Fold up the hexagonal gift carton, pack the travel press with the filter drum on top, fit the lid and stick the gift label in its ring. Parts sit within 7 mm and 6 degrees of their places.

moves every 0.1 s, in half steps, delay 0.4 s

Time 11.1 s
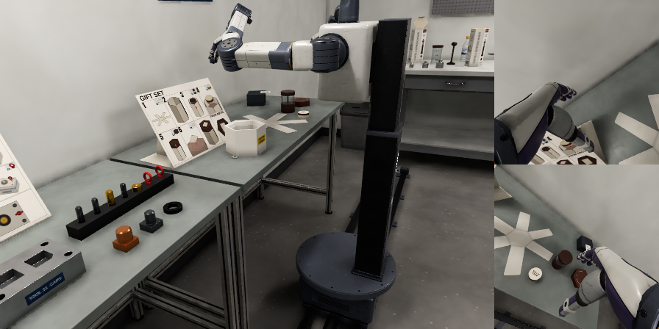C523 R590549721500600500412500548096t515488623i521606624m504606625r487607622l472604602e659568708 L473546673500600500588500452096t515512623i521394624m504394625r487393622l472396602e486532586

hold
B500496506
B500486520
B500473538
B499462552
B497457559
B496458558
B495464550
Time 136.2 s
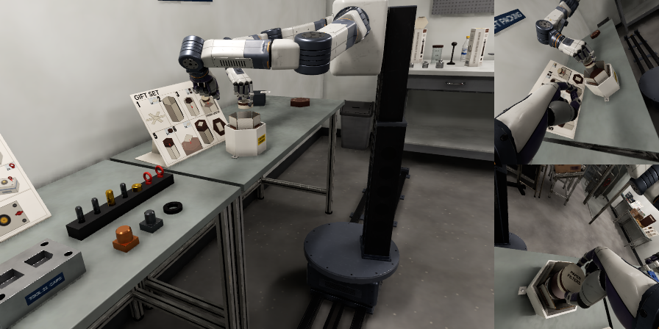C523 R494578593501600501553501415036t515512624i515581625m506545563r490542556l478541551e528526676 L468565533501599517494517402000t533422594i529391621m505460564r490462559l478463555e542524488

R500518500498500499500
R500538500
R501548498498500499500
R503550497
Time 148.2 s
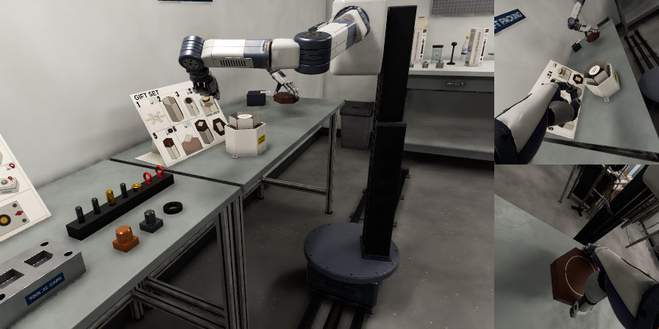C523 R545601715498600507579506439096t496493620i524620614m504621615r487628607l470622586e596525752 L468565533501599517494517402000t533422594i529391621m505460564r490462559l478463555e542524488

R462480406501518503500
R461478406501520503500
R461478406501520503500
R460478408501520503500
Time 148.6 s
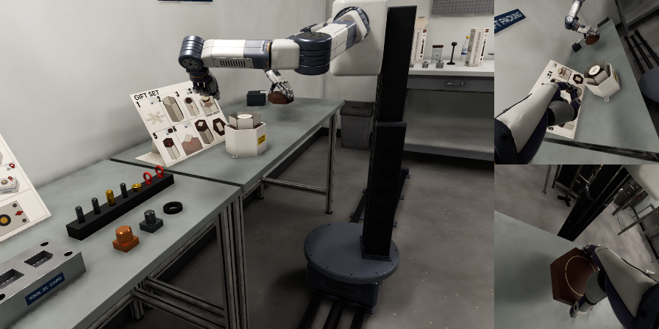C523 R537595694498600509568508428096t496493620i524620614m504621615r487628607l470622586e585526749 L468565533501599517494517402000t533422594i529391621m505460564r490462559l478463555e542525488

R460476408501520503500e435496459
R461476406501520503500
R461478406501520504500
R461480406501518504500
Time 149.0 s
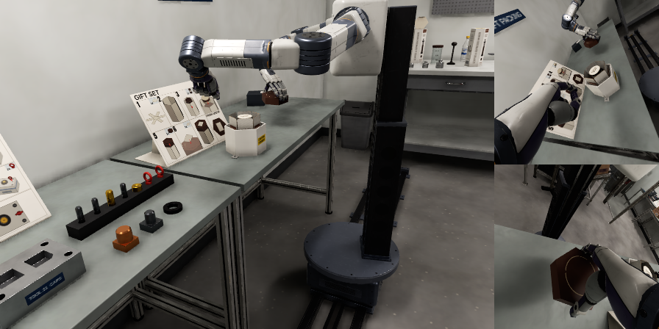C523 R528591674498599511557511419096t496493620i524620614m504621615r487628607l470622586e571528743 L468565533501599517494517402000t533422594i529391621m505460564r490462559l478463555e542525488

R463478404501518503500
R463478404501520503500
R461480404501520503500
R459482405501520503500
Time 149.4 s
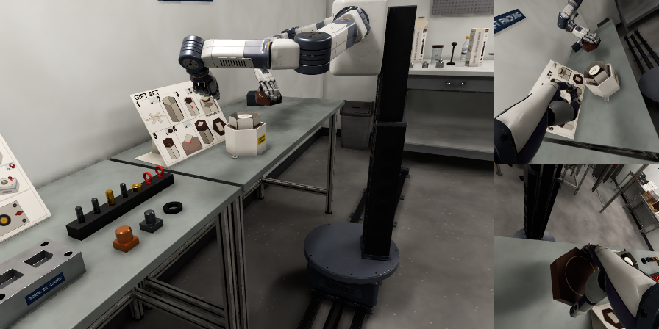C523 R520586653498599513544513411096t496493620i524620614m504621615r487628607l470622586e557528733 L468565533501599517494517402000t533422594i529391621m505460564r490462559l478463555e542524488

R458486401503520503500
R459490399503520503500
R460494401501518504500
R461498404501518504500
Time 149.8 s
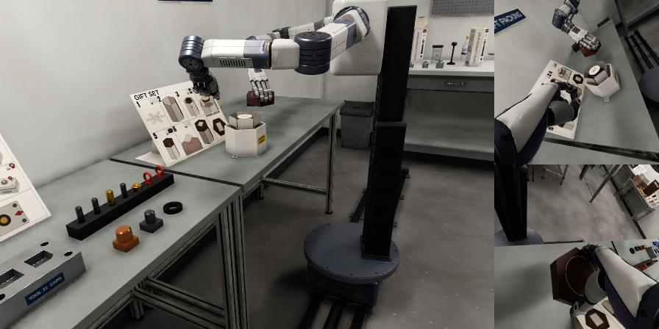C523 R511581633499599515531515406096t496493620i524620614m504621615r487628607l470622586e544526719 L468565533501599517494517402000t533422594i529391621m505460564r490462559l478463555e542524488

R462500408501518504500
R466502416501516503500
R472498435501514503500
R480494458501510503500
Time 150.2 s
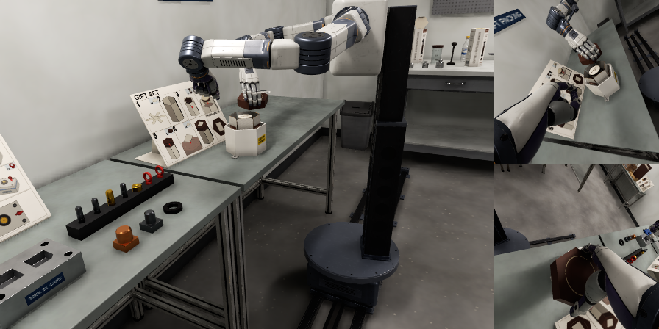C523 R502579611499598517516517403096t496493620i524620614m504621615r487628607l470622586e534524701 L468565533501599517494517402000t533422594i529391621m505460564r490462559l478463555e542524488

R489494482501506503500
R497498497499502502500
hold
hold
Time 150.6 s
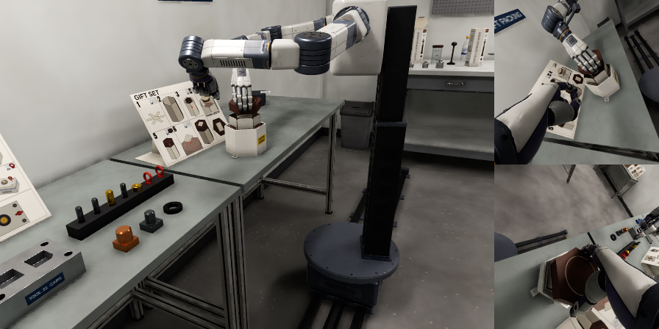C523 R496579595500598519504519402096t496493620i524620614m504621615r487628607l470622586e529523683 L468565533501599517494517402000t533422594i529391621m505460564r490462559l478463555e542524488

R501506498499506502500
R500512494501512504500
R500516492501514504500
R500516492499512504500
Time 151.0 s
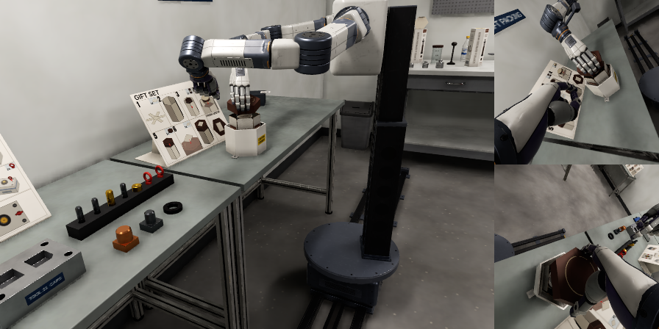C523 R495578594500598519503519402096t496493620i524620614m504621615r487628607l470622586e528522681 L468565533501599517494517402000t533422594i529391621m505460564r490462559l478463555e542524488

R499516496
R498512499502502501500
R498512499
R500510500
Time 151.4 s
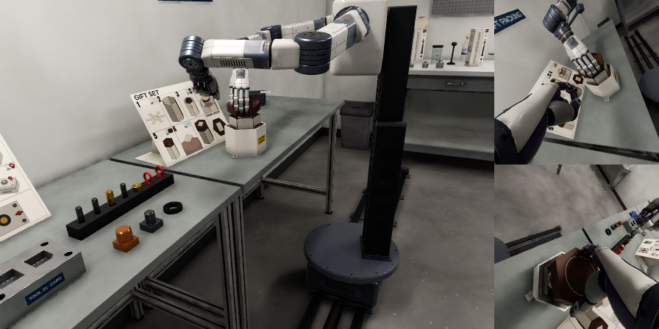C523 R495581592499598519494519402096t496493620i524619614m504621615r487628607l470622586e528522681 L468565533501599517494517402000t533422594i529391621m505460564r490462559l478463555e542524488

R501506504
R500502508
R499500510
R499500510498500499500
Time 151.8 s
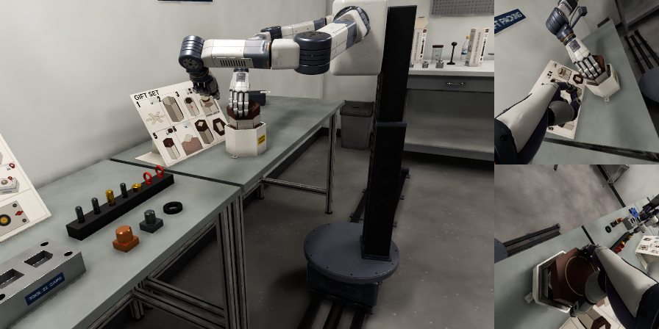C523 R495584592499598520492520402096t496493620i524619614m504621615r487628607l470622586e528524680 L468565533501599517494517402000t533422594i529391621m505460564r490462559l478463555e542524488

R500504508492500500500
R498508508485500500500
R500510508482500498500
R500510508481500500500
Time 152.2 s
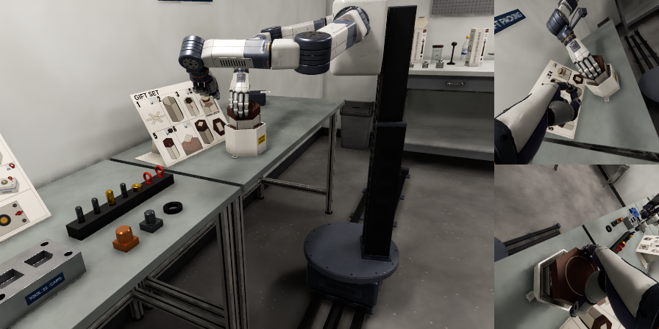C523 R495584594499598519492519402096t496494620i524620614m504621615r487628607l470622586e528524681 L468565533501599517494517402000t533422594i529391621m505460564r490462559l478463555e542524488

R500510506481500500500
R498510506484500499500
R498512499490500499500
R499512497
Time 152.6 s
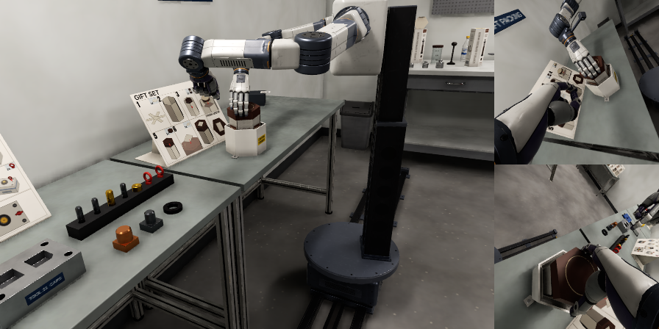C523 R495586595499600508493508401096t496494620i524620614m504621615r487628607l470622586e530528686 L468565533501599517494517402000t533422594i529391621m505460564r490462559l478463555e542524488

R499508496
hold
hold
R500500500
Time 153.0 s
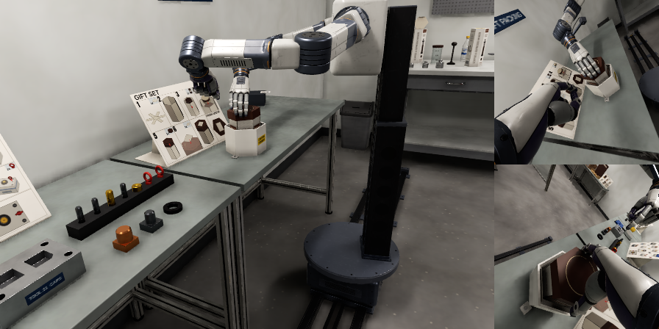C523 R494588595499600499493498400096t496494620i524620614m504621615r487628607l470622586e532534691 L468565533501599517494517402000t533422594i529391621m505460564r490462559l478463555e542524488

hold
R500506500499500502500
R502512501499500504500
R504516499
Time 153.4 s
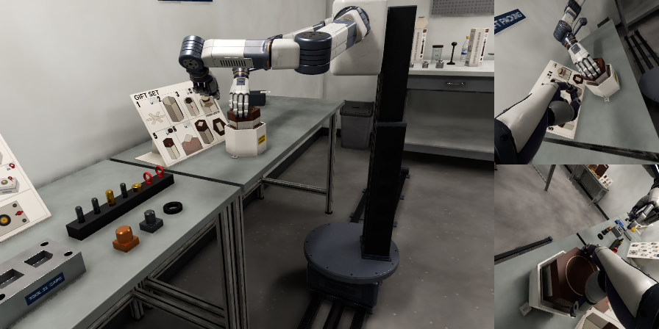C523 R494589594499600499493499400096t496494620i524620614m504621615r487628607l470622586e532534691 L468565533501599517494517402000t533422594i529391621m505460564r490462559l478463555e542524488

R503516499501500504500
R503516499
R502514501499500504500e499498502
R502508501
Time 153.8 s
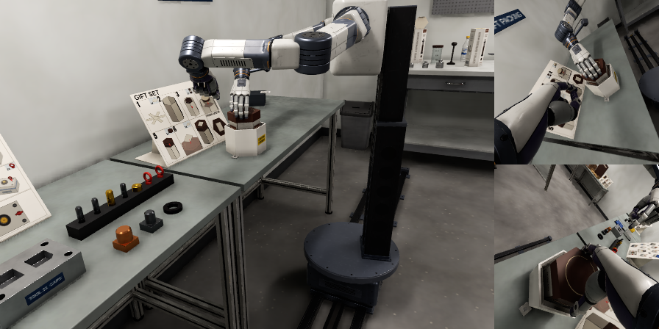C523 R495591594498600498493498400096t496494620i524620614m504621615r487628607l470622586e533535691 L468565533501599517494517402000t533422594i529391621m505460564r490462559l478463555e542524488

hold
hold
hold
R500502500t501509502i499495502m500495501
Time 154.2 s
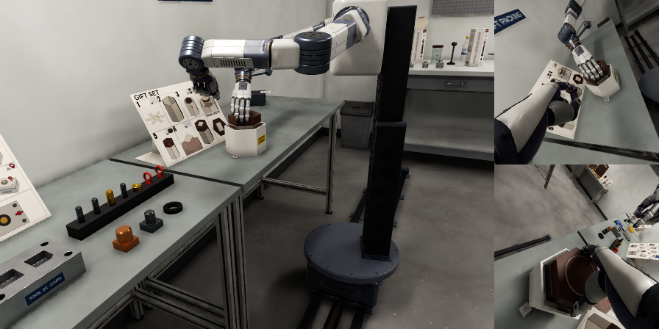C523 R495594594495600498493498400096t496494620i524620614m504621615r487628607l470622586e533536691 L468565533501599517494517402000t533422594i529391621m505460564r490462559l478463555e542524488

Rt499500500i500500501m500500501
Rt500497499i500502498m500502498r500502498l500501499
Rt500495498i500504496m500504496
Rt505487494i499505495m500506494l500501498
Rt513481491i498507495r500501499l500501498
Rt515481492i498504499r500500501l500500499
Rt512487495i498502500l500500501
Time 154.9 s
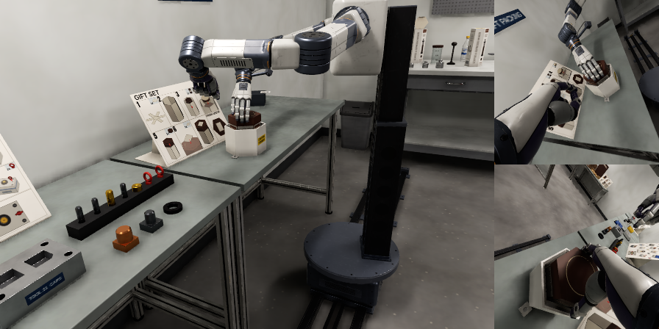C523 R495594594495600498493498400096t495491619i524622613m504623615r487628606l470623586e533535692 L468565533501599517494517402000t533422594i529391621m505460564r490462559l478463555e542524488

Rt511491496l501499502
Rt505496497
R500486500l500500499
R498464499500502500500t501498498l500501499
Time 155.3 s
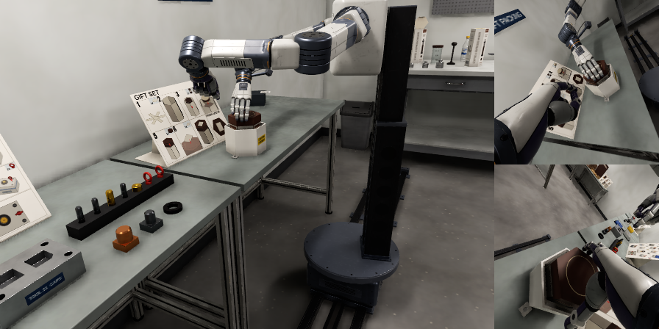C523 R495594594495600498493498400096t506472612i522629608m504628609r487630605l470624584e533535692 L468565533501599517494517402000t533422594i529391621m505460564r490462559l478463555e542524488

R500438506498502499500t501499499
R505420523492502498500
R514428548486504498500
R519458579480506498500
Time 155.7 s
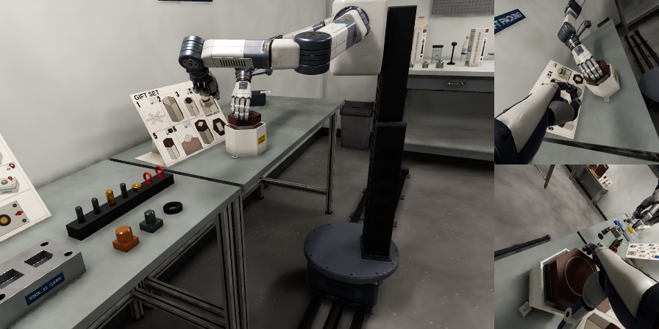C523 R495592594495600498493498400096t514466608i521628609m504629609r487629606l470623586e533535692 L468565533501599517494517402000t533422594i529391621m505460564r490462559l478463555e542524488

R524482602472508495500
R526494611468510494500
R528496610468510494500
R528498612469510492500
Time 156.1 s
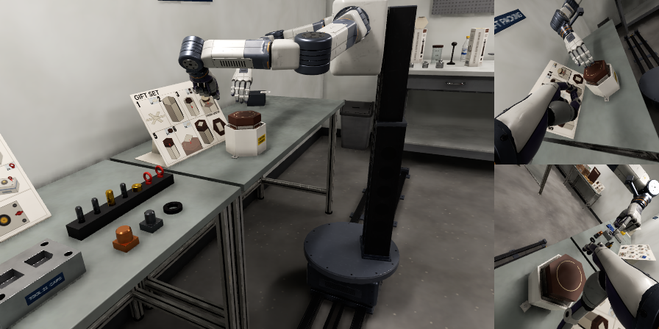C523 R497577601496599491490491401096t515465608i521628609m504629609r487629606l470624585e534529700 L468565532501598517494517402000t533422594i529391621m505460564r490462559l478463555e542524488

R528496610469510492500
R528498612468510494500
R530500612468508494500
R529502614466508494500
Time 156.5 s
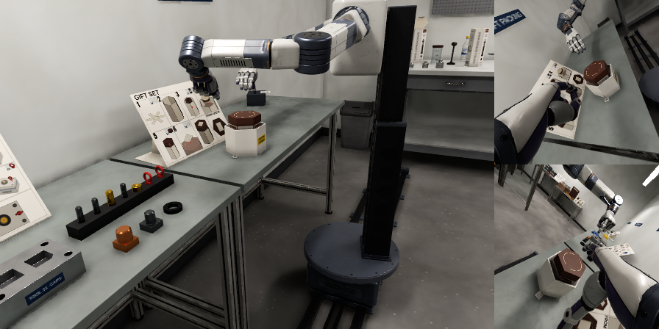C523 R503575624497595469482469407096t515465608i521628609m504629609r487629606l470624585e552537724 L468565533501599517494517402000t533422594i529391621m505460564r490462559l478463555e542524488

R528504612466510494500
R526504609468510494500
R526506609468508494500
R526508611466508494500
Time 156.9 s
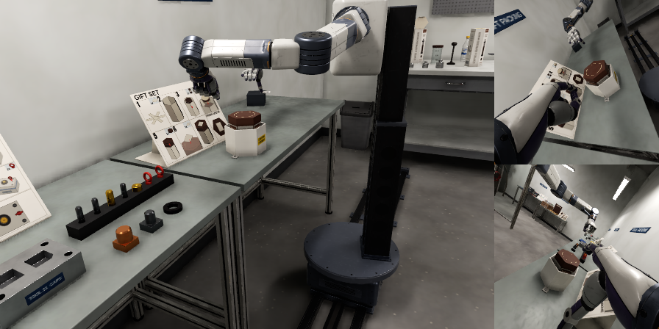C523 R509574647498585447474449418096t515465608i521628609m504629609r487629606l470624585e576544740 L468565533501599517494517402000t533422594i529391621m505460564r490462559l478463555e542524488

R525510608468510494500
R525512608472514495500
R526514605480518498500
R528516603487522502500
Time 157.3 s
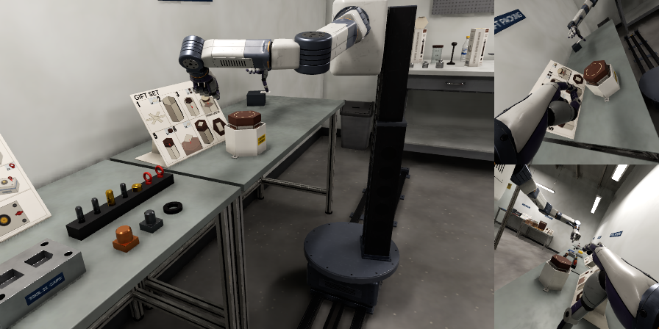C523 R515574670496570429467432435096t515465608i521628609m504629609r487629606l470624585e596547746 L468565533501599517494517402000t533422594i529391621m505460564r490462559l478463555e542524488

R528518599494528505500
R526522596501532504500
R524524598505536504500
R522522595506536506500
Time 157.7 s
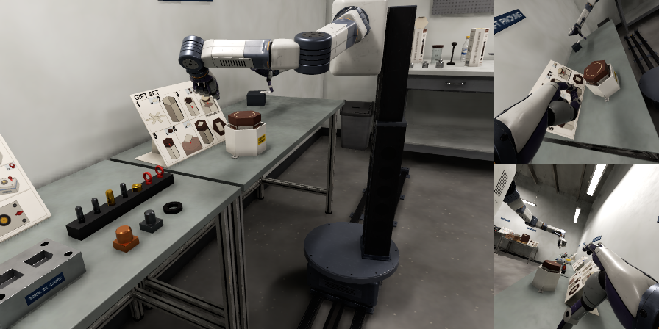C523 R520575693488556418459422453096t515465608i521628609m504629609r487629606l470624585e609545748 L468565533501599517494517402000t533422594i529391621m505460564r490462559l478463555e542524488

R521522593506536506500
R521526595506536506500
R521528595506536506500
R518528590506536506500
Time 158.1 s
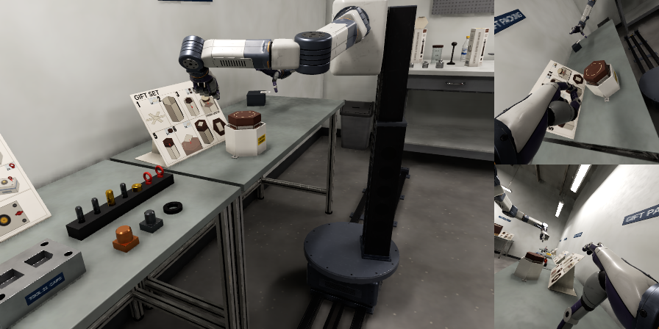C523 R525580714466556424452421463096t515465608i521628609m504629609r487629606l470624585e620538750 L468565533501599517494517402000t533422594i529391621m505460564r490462559l478463555e542524488

R518528590506538506500
R517530591507538504500
R515528591507536504500
R516526589506536506500
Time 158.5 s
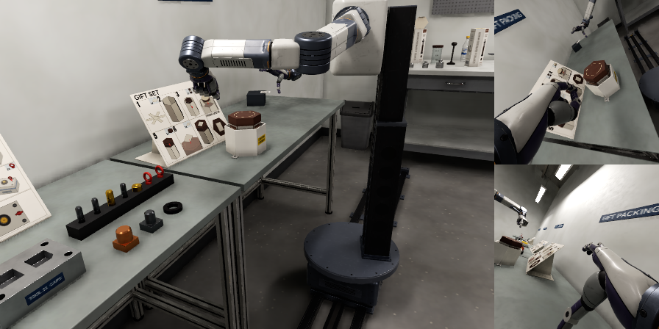C523 R529585735444557439447419473096t515465608i521628609m504629609r487629606l470624585e626531751 L468565533501599517494517402000t533422594i529391621m505460564r490462559l478463555e542524488

R520528590506538506500
R521530593508538507500
R520530590508536507500
R518532590506536506500
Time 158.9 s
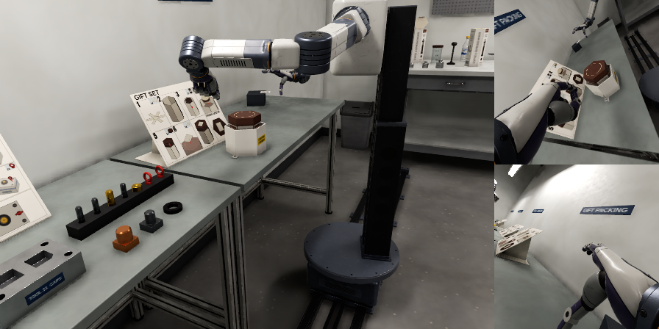C523 R532591756428556460445418484096t515465608i521628609m504629609r487629606l470624585e629530751 L468565533501599517494517402000t533422594i529391621m505460564r490462559l478463555e542524488

R516532589506536506500
R514530582505532506500
R511524571505528504500
R510516556505526504500
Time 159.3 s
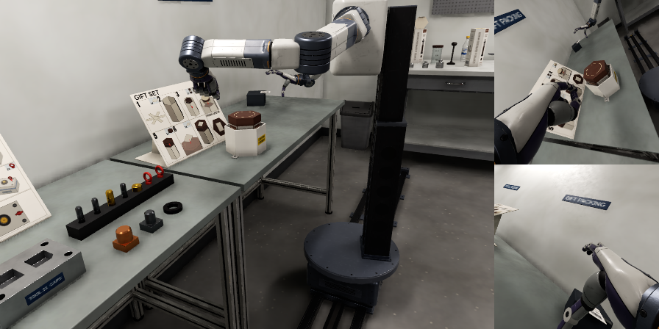C523 R536597776417554484446416495096t515465608i521628609m504629609r487629606l470624585e631536749 L468565533501599517494517402000t533422594i529391621m505460564r490462559l478463555e542524488

R506508533503518503500
R504504514
hold
hold
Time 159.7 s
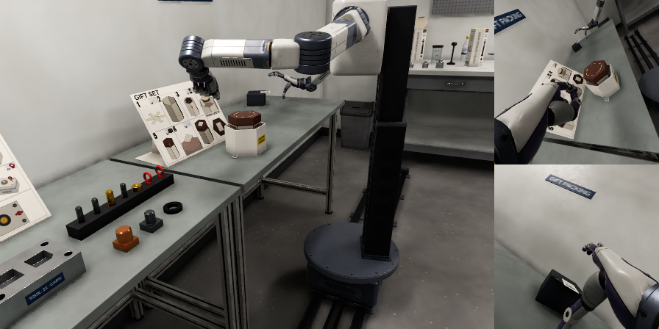C523 R539602794414551505449414504096t515465608i521628609m504629609r487629606l470624585e630546745 L468565533501599517494517402000t533422594i529391621m505460564r490462559l478463555e542524488

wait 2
Ri499499501m500499501
Rt501504504i498494505m499485506r500491504l500499502
Rt503511510i496486511m500443500r500458509l500483514
Rt497519513i495484511m501422477r501420487l505441518
Rt499518511i496483510m502435461r502424465l509419490
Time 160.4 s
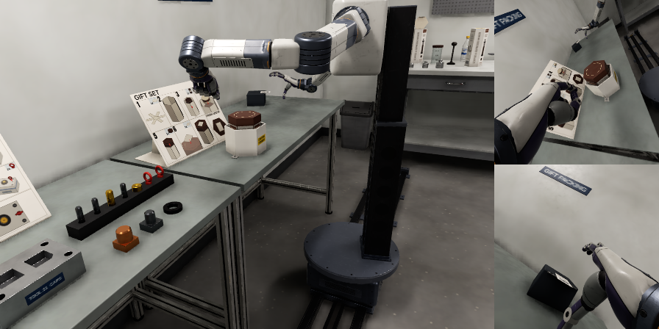C523 R540603797414550510450413506096t515465608i521628609m504629609r487629606l470624585e629549744 L468565533501599517494517402000t533422594i529391621m505460564r490462559l478463555e542524488

Rt502513507m502469468r506454456l509435462
Rt502506503r504488470l508470457
Rt500502501i500497501m500498494r500497490l502495479
Rr500499494l501499494
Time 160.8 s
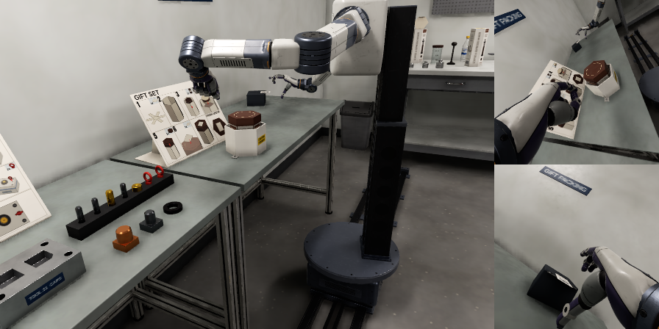C523 R540603797414550510450413506095t515478619i516614619m505562602r483567608l470587605e629549744 L468565533501599517494517402000t533422594i529391621m505460564r490462559l478463555e542524488

R493504502t499512502i500488502m500499496l500500497
R482512503i500482502
R474518504t500513501
R472520504t500510500i500488500
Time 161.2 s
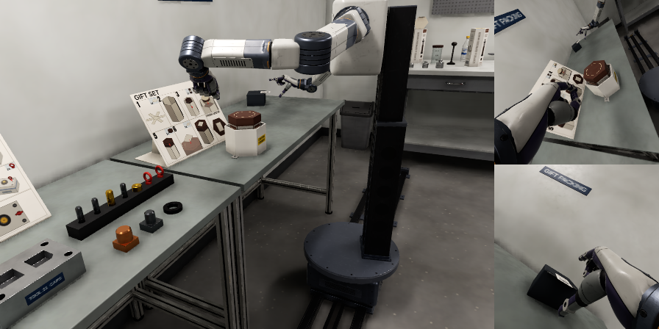C523 R540603797414550510450413506073t516487623i515606624m506544577r490540569l479539562e629549744 L468565533501599517494517402000t533422594i529391621m505460564r490462559l478463555e542524488

R472518504t500509500i500489500
R474518502t500510500i500489500
R480512502t500510500i500489500
Rt500509500i500488500
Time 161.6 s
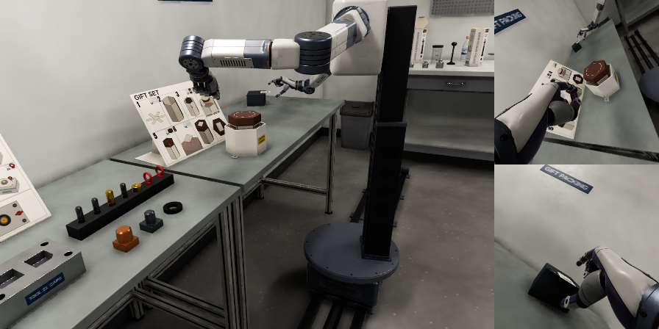C523 R536606798414550510450413506051t515501625i515588626m506544574r490540566l479539560e625552743 L468565533501599517494517402000t533422594i529391621m505460564r490462559l478463555e542524488

Rt500509500i500494500
Rt500509500i500495500
Rt500509500
Rt500502499i500494499r500500499
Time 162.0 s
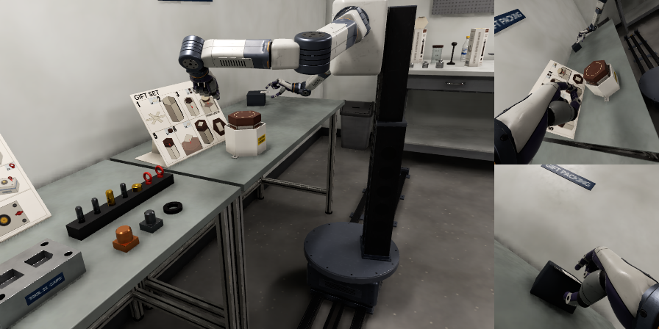C523 R531609798414550510450413506032t515512625i515575626m506544574r490540566l479539560e618557741 L468565533501599517494517402000t533422594i529391621m505460564r490462559l478463555e542524488

Rt500503499i500489498m500500497r500500497l501500497
Rt500505500i500494500m500500501r500501500l501500500
Rt500504500i500497500m500500501r500500501l500500501
Rt500504500i500498501
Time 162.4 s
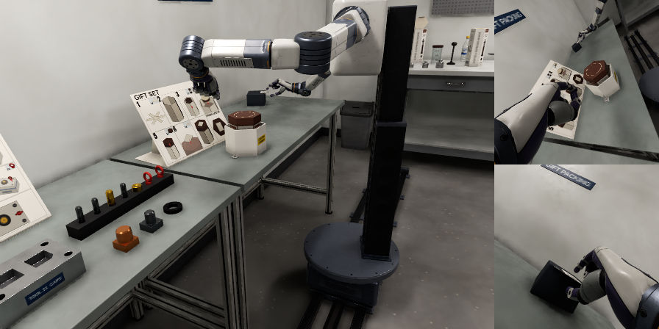C523 R531609798414550510450413506019t515522625i515569626m506544574r490540566l479539560e618557741 L468565533501599517494517402000t533422594i529391621m505460564r490462559l478463555e542524488

Rt500505500i501496500
hold
Rt500505500i501495500
Rt500505500i500496500
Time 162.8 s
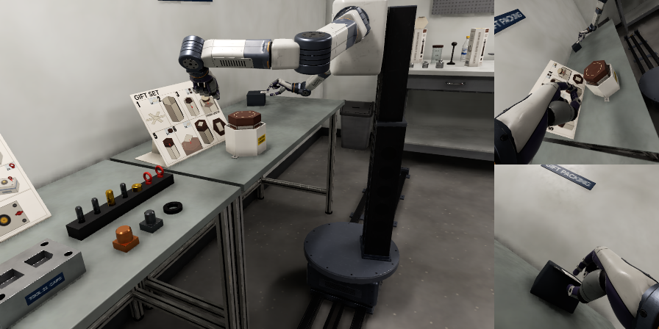C523 R531609798414550510450413506012t515526624i515562625m506543574r490540566l479539559e618557741 L468565533501599517494517402000t533422594i529391621m505460564r490462559l478463555e542524488

Rt500505500i500496500
Rt499505500i500495500
Rt499505500i500495500
Rt500505500
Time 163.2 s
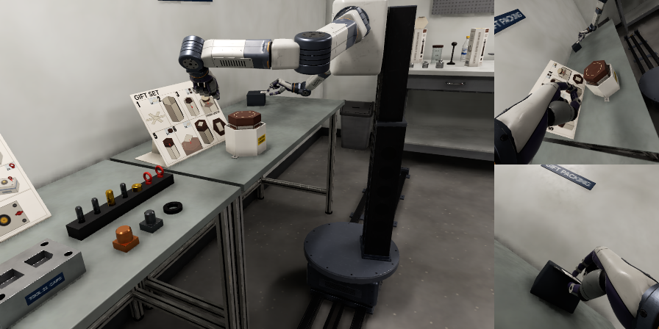C523 R531609798414550510450413506004t515531624i516557626m506544574r490540566l478539560e618557741 L468565533501599517494517402000t533422594i529391621m505460564r490462559l478463555e542524488

Rt500506500i500499500
Rt500503499i500497499
R498498499t500506498i501492498m500500499r500500499l501500499
R497480501t501507497i502489496m500500497r500500497l501500497
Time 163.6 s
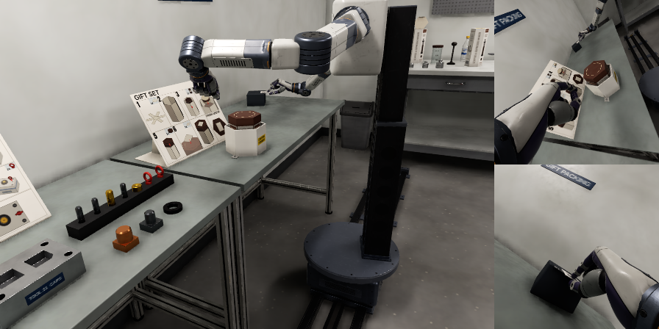C523 R531609798414550510450413506000t515536625i516553626m506544574r490540566l478539560e618557741 L468565533501599517494517402000t533422594i529391621m505460564r490462559l478463555e542524488

R497462497500498500500
R497454484500494500500t501508497m500500497r500500497
R496456465500488500500t501510497i501496499m500500497r500500497l501500497
R490466438500484500500m500500497
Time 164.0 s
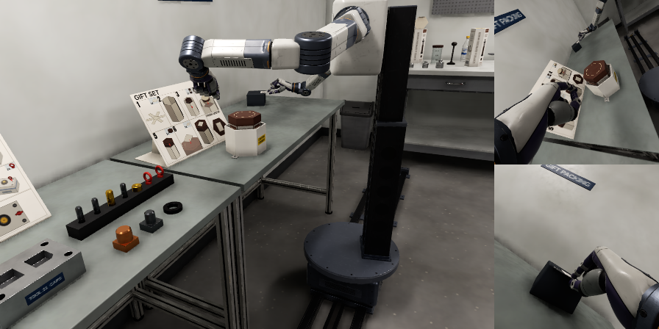C523 R531608798414550510450413506000t515538625i516552626m506544574r490540566l479539559e619557742 L468565533501599517494517402000t533422594i529391621m505460564r490462559l478463555e542524488

R485476415500480500500t501509497i500497499m500500497r500500497e527454515
R483484400500476500500m500500497r500500497l500501498
R484484398500474500500
R483484396500474500500i501495498m500500497r500501498
